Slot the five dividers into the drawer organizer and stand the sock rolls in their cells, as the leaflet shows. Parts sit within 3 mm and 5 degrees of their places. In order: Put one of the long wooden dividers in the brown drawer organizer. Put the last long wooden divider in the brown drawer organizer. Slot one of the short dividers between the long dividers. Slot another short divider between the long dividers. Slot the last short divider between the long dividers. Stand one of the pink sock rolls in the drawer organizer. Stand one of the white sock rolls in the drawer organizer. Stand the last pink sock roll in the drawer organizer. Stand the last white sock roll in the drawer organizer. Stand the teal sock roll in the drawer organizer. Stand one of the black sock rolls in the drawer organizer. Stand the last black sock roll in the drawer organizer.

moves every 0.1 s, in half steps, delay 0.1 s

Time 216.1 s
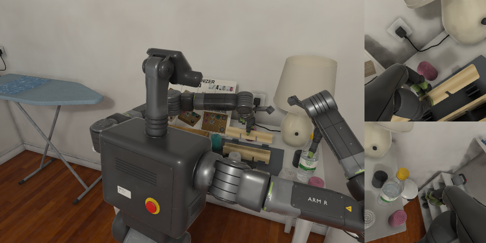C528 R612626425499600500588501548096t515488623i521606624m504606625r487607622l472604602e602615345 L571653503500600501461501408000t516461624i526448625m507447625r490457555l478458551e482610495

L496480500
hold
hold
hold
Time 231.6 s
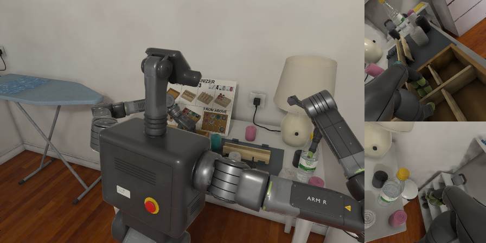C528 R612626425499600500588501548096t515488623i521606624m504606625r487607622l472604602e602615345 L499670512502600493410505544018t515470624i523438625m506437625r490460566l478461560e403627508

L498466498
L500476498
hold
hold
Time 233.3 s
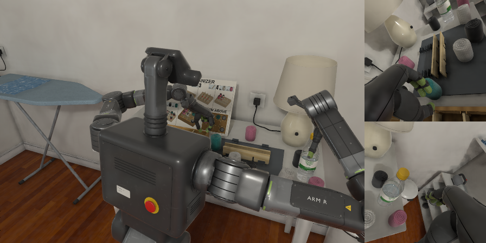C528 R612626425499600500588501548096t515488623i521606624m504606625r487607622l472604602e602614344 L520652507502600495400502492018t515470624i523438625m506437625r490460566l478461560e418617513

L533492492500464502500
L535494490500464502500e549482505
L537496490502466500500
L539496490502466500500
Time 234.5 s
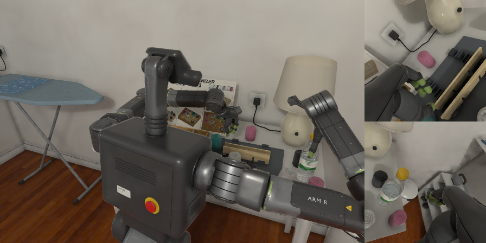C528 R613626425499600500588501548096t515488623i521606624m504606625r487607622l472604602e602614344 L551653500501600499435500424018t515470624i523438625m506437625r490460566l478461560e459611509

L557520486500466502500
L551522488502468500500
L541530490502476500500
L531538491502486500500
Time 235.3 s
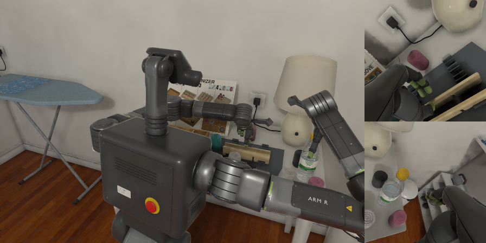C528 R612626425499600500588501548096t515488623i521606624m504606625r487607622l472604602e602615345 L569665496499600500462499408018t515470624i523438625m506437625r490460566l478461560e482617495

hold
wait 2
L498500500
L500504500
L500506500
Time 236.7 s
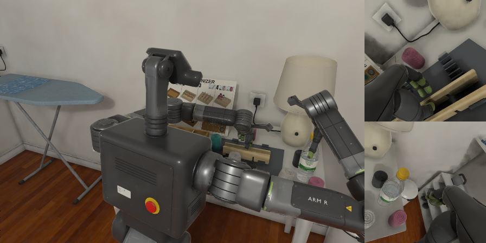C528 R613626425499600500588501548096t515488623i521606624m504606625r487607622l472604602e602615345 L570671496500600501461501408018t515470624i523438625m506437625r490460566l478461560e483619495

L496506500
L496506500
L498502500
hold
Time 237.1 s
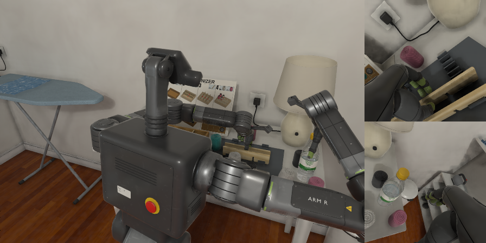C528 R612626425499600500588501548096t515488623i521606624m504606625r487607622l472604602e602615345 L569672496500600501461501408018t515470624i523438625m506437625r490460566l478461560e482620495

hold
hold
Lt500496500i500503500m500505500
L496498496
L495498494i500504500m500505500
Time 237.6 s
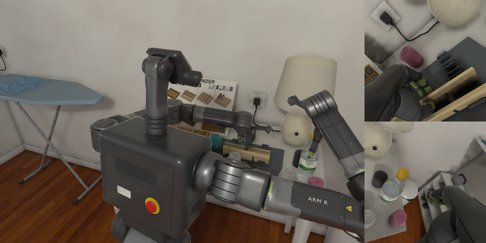C528 R612626425499600500588501548096t515488623i521606624m504606625r487607622l472604602e602615345 L570672496500600501461501408013t516468624i523439625m506439625r490460566l478461560e483620494

Lt499497500i500504500m500505500
Lt499497500i500504500m500505500
L498498498t500497500i500504500m500505500
Lt500496500i500504500m500505500
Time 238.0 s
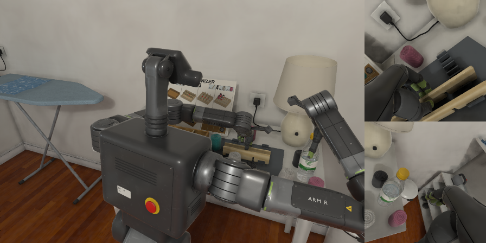C528 R612626425499600500588501548096t515488623i521606624m504606625r487607622l472604602e602615345 L569672496500600501461501408004t515464624i523444625m506445626r490460566l478461560e482620494

Lt500501500i500504500m500500499
Lt500498500i500501500m500502499
Lt501490497i499502499m499505498r500500498l501500498
Lt502483494i499505497m499508496r500500497
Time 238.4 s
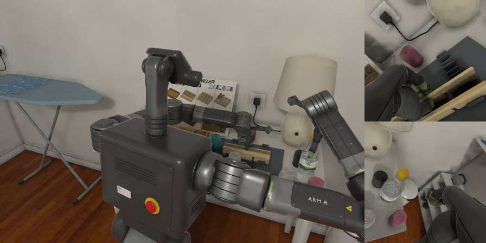C528 R612626425499600500588501548096t515488623i521606624m504606625r487607622l472604602e602615345 L569672496500600501461501408003t515464625i523447625m507447625r490460566l478461560e483620494

Lt502483494i499507497m499509496l501499497
Lt502483494m499510495r500500497
Li498507497r500500497l501500497
Lr500500497l500500498
Lr500500497l500500498
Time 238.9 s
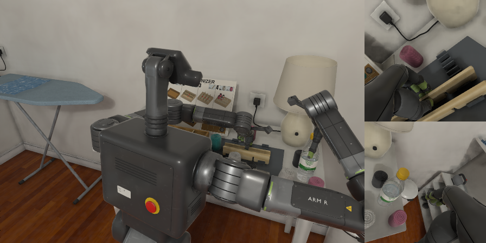C528 R612626425499600500588501548096t515488623i521606624m504606625r487607622l472604602e602615345 L569672496500600501461501408000t515462624i524447625m506447626r490460562l479460556e483620494

hold
Lr500499497l500499498
L496496498
L498488498
L498480498r499499498l500499498
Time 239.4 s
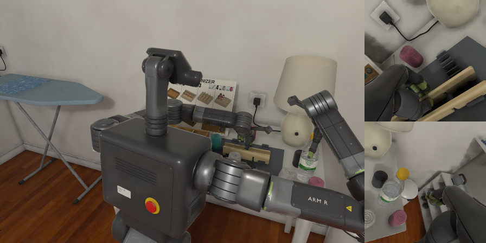C528 R613626425499600500588501548096t515488623i521606624m504606625r487607622l472604602e602615345 L569672496500600501461501408000t515462624i523447625m506447626r491459558l479459553e482620494

L498470498
L496462500
L496458500
L496460500
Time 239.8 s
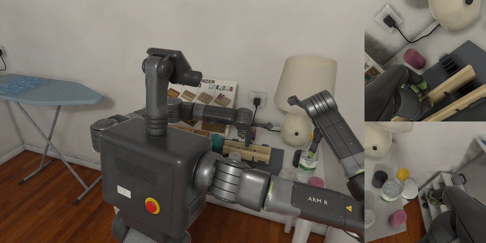C528 R613626425499600500588501548096t515488623i521606624m504606625r487607622l472604602e602615345 L569667495501600501461501408000t515462624i523447625m505448625r490458556l478458551e482618495

L496458502e502474500
L496458502
L494458501
L494460501
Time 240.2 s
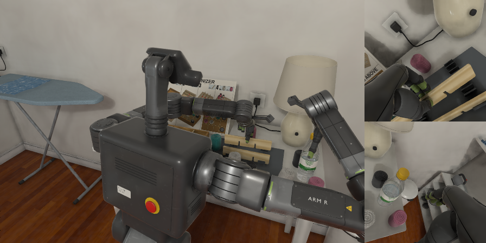C528 R613626425499600500588501548096t515488623i521606624m504606625r487607622l472604602e602615345 L569659496501600501461501408000t515462624i523447625m505448625r490458556l478458551e482613495

L494462503
L494466503e500468500
L494474501
L494482499e500474498
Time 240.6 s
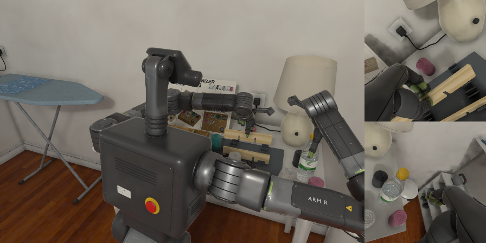C528 R613626425499600500588501548096t515488623i521606624m504606625r487607622l472604602e602615345 L568651496500600501461501408000t515462624i523447625m505448625r490458556l478458551e482608496

L496490498
hold
hold
Lt501484494m500509496r500499500
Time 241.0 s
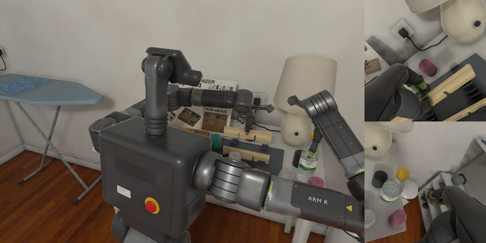C528 R612626425499600500588501548096t515488623i521606624m504606625r487607622l472604602e602614345 L568649496500600501461501408000t515462624i523447625m505448625r490458556l478458551e481605496

L496498500
L484496502500506500500
L470494505500514500500
L455494511500522500500
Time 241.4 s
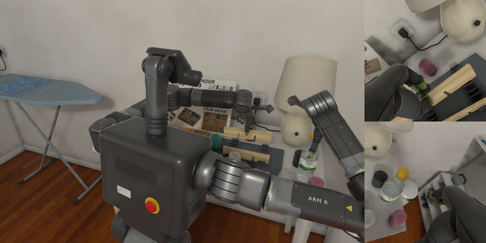C528 R613626425499600500588501548096t515488623i521606624m504606625r487607622l472604602e602614345 L567649496500600501460501408000t515462624i523447625m506448626r490457556l478458551e480605497

L445494514500526500500
L441494514500530498500e428498540
L441492514500530500500
L441494512500530500500
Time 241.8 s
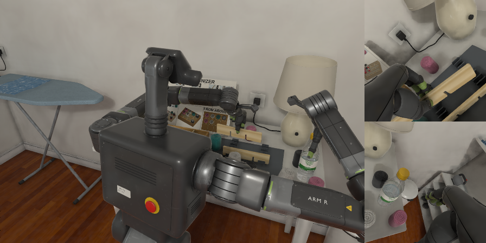C528 R612626425499600500588501548096t515488623i521606624m504606625r487607622l472604602e602614345 L557649499501600501444501417000t515462624i523447625m506448626r490457556l478458551e467605505

L443496512498530500500
L445498512498530500500
L447496512500530500500
L449498512500530500500
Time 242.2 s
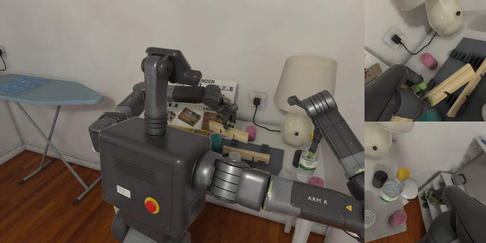C528 R612626425499600500588501548096t515488623i521606624m504606625r487607622l472604602e602614344 L545648502501600500427501432000t515462624i523447625m506448626r490457556l478458551e451606511

L451500511500530500500
L451498511500532500500
L449496512500532500500e434502505
L451498509500530498500
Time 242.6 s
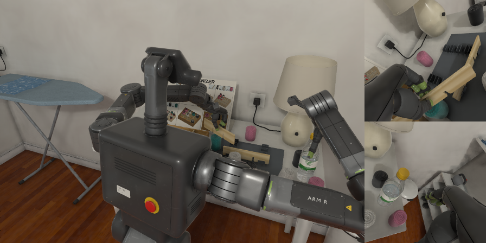C528 R612626425499600500588501548096t515488623i521606624m504606625r487607622l472604602e602614344 L535648505501600501413501450000t515462624i523447625m506448626r490457556l478458551e437609514

L453498511500530498500
L453498511500530500500
L451500511500530500500
L451500511500530500500
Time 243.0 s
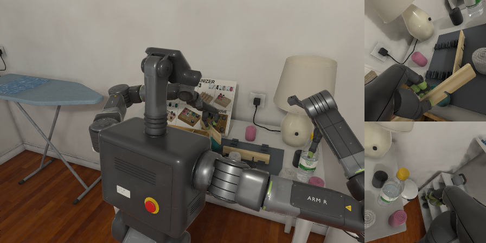C528 R612626425499600500588501548096t515488623i521606624m504606625r487607622l472604602e602614344 L525648507502600501404502471000t515462624i523447625m506448626r490457556l478458551e424610514

L453500511500530500500
L451500511500530500500
L451500511500530500500
L451500511500530500500
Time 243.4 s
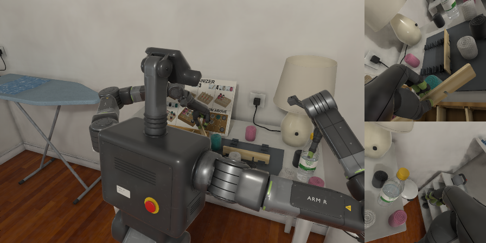C528 R612626425499600500588501548096t515488623i521606624m504606625r487607622l472604602e602614344 L515649509502600501400502493000t515462624i523447625m506448626r490457556l478458551e413612512

L449500512500532500500
L447500512500532500500
L445500512500530500500e464502488
L445504512500526500500
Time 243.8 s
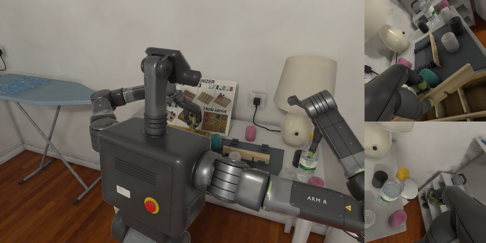C528 R612626425499600500588501548096t515488623i521606624m504606625r487607622l472604602e602614344 L505649512502600500401502515000t515462624i523447625m506448626r490457556l478458551e404614510

L445506514500524500500
L443514514500520502500
L443520514500516502500
L445524512500514500500
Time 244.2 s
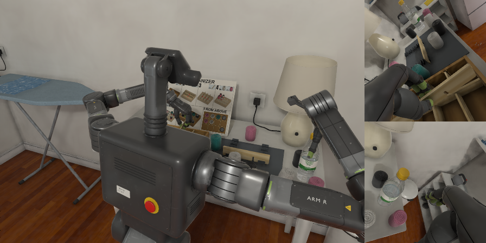C528 R612626425499600500588501548096t515488623i521606624m504606625r487607622l472604602e602614344 L494651515502600500405502533000t515462624i523447625m506448626r490457556l478458551e397615507

L449522510500514500500
L458516507500510500500
L470510505500506500500
L486504502
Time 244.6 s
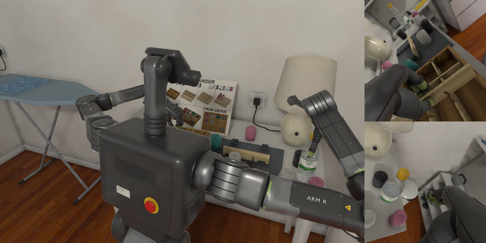C528 R612626425499600500588501548096t515488623i521606624m504606625r487607622l472604602e602614344 L483656517503600500409502541000t515462624i523447625m506448626r490457556l478458551e390617503

hold
hold
hold
Lt500483494i499506498m499509495
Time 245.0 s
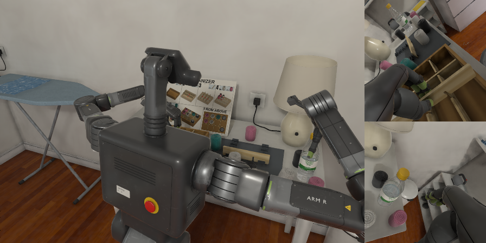C528 R612626425499600500588501548096t515488623i521606624m504606625r487607622l472604602e602614344 L482656518502600500409502542000t515462624i523447625m506448626r490457556l478458551e389617502

hold
hold
L498500500
L498504502502500498500
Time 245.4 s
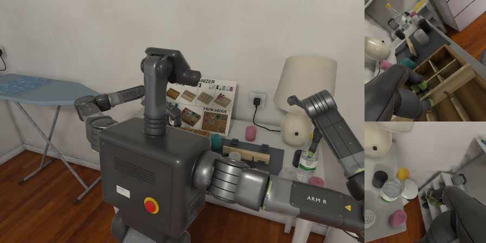C528 R612626425499600500588501548096t515488623i521606624m504606625r487607622l472604602e602614344 L482656517502600500409502542000t515462624i523446625m506448626r490457556l478458551e389617502

L498508502502500496500
L498510500502500496500
L498508498
L498508498
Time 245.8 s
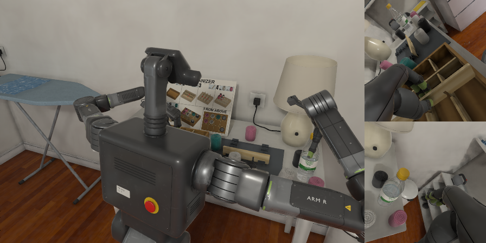C528 R612626425499600500588501548096t515488623i521606624m504606625r487607622l472604602e602614344 L482658518504600501409504542000t515462624i523446625m506448626r490457556l478458551e388618502

L498508500
L498510500
L500508500
L500508500
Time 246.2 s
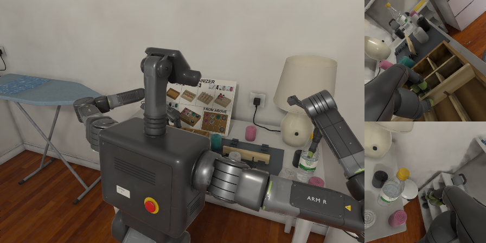C528 R612626425499600500588501548096t515488623i521606624m504606625r487607622l472604602e602614344 L482660518505600501409504542000t515462624i523446625m506448626r490457556l478458551e388619502

L498508500
L498510500
L498508500e498496500
hold
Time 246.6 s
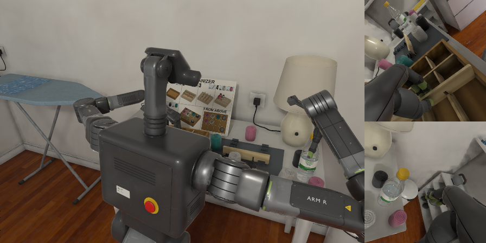C528 R612626425499600500588500548096t515488623i521606624m504606625r487607622l472604602e602614344 L482663518505600501409504542000t515462624i523446625m506448626r490457556l478458551e388620501

hold
L500498502
hold
hold
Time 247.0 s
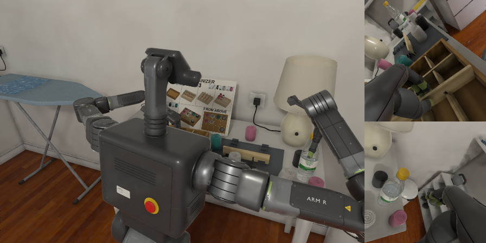C528 R612626425499600500588500548096t515488623i521606624m504606625r487607622l472604602e602615345 L482663518505600501410504542000t515462624i523446625m506448626r490457556l478458551e388619501

hold
L500498502498500500500
L500498504496500500500i498508497
L500498504494502501500
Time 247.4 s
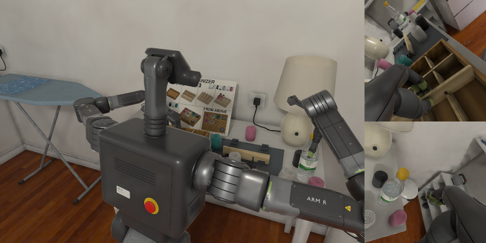C528 R612626425499600500588500548096t515488623i521606624m504606625r487607622l472604602e602615345 L482663518504600500410504543000t515462624i523446625m506448626r490457556l478458551e388619502

L498498504494502501500
L498500504494500501500
L500498504494500501500
L500498504494502501500
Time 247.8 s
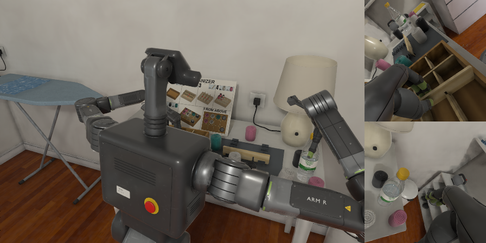C528 R612626425499600500588500548096t515488623i521606624m504606625r487607622l472604602e602615345 L482663518504600496410505543000t515462624i523446625m506448625r490457556l478458551e389619502

L500498504494502501500
hold
hold
hold
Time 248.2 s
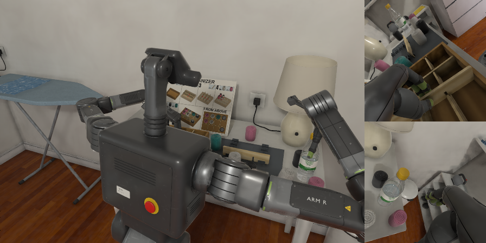C528 R612626425499600500588500548096t515488623i521606624m504606625r487607622l472604602e602615345 L482663518503600492410506544000t515462624i523446625m506448625r490457556l478458551e390620503

hold
Lt498484494
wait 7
L498500500
L498500498
hold
hold
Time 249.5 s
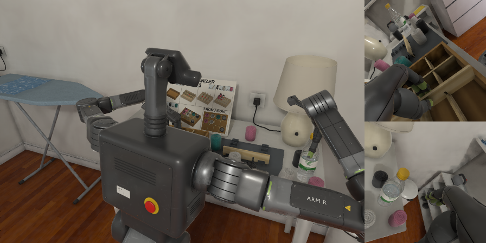C528 R612626425499600500588501548096t515488623i521606624m504606625r487607622l472604602e602615345 L482663518503600493410506544000t514462624i523446625m506448626r490457556l478458551e390620503

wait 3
L498500498
L498504498
L498506498500498500500
L498508496
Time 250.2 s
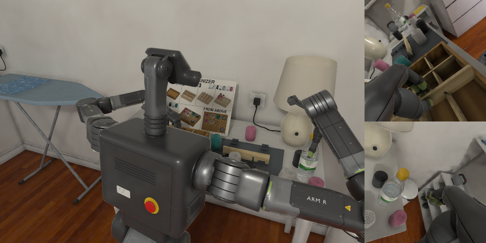C528 R612626425499600500588501548096t515488623i521606624m504606625r487607622l472604602e602615345 L482664518504600493410506544000t514462624i523447625m506448626r490457556l478458551e390620503

L498508496
L498508496502500500500
L498508496
L498508496
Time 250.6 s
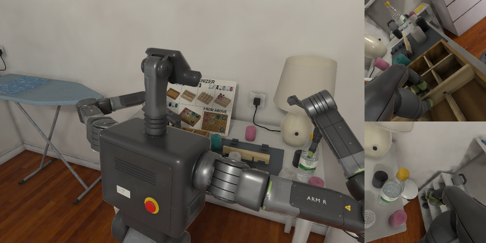C528 R612626425499600500588501548096t515488623i521606624m504606625r487607622l472604602e602615345 L482666518504600493410506543000t513462624i523447625m506447626r490457556l478458551e390620502

L498510496
L498510498
L498508500
L498506498
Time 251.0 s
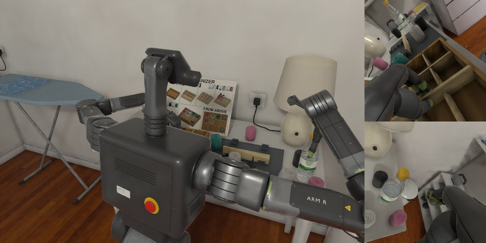C528 R612626425499600500588501548096t515488623i521606624m504606625r487607622l472604602e602615345 L482668518504600493410506543000t513462624i523447625m506447626r490457556l478458551e389621502

L500506498t501484494m500508496
L498508498
L498508498
L498508498
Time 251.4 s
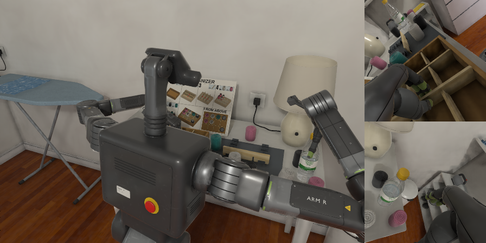C528 R612626425499600500588501548096t515488623i521606624m504606625r487607622l472604602e602615345 L482670518504600493410506543000t514462624i523447625m507447626r490457556l478458551e390622502

L498508498
L498508498
L498506498
hold
